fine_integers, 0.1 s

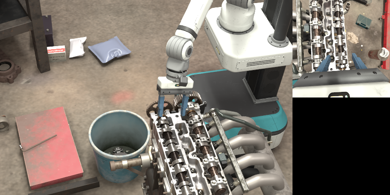R 491 531 815, 15 38 -91, 99 0 16, 69. Camera 846 1574 2031, -17 -67 -72, -98 22 3
49113,53065,81464,-20386,-20954,-5774,6914

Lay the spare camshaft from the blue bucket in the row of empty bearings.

48391,50833,85008,-20382,-21049,-5665,10464
